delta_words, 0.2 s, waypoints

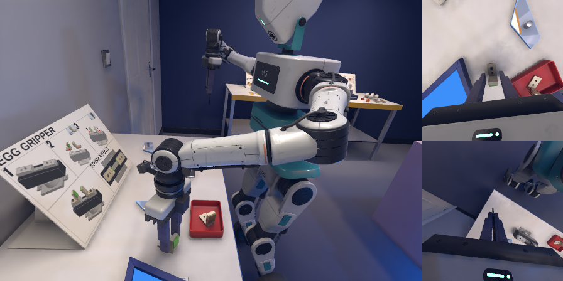R 7 231 1086, -1 100 0, 44 0 -90, 4. L -72 483 382, 0 100 0, 39 0 92, 40. Base. Camera 517, 3 43 90, 100 -8 0

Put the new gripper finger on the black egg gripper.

R right 0 close 4 L right 10 up 2 near 4 tipaway 0 B500500500
